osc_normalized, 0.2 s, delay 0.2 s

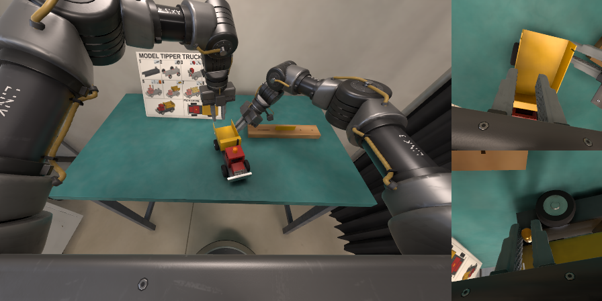R 624 -46 57, -17 61 -77, -96 -27 0, 13. L 580 28 164, 0 0 -100, 27 -96 0, 24. Base. Head 0 52. Camera 126 0 536, 62 0 -79, 0 -100 0

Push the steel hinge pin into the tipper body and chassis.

[-0.003, 0.009, -0.003, 0.000, 0.000, 0.000, 1.00, 0.000, 0.000, 0.000, 0.000, 0.000, 0.000, 0.56, 0.000, 0.000, 0.000, 0.000, 0.000]
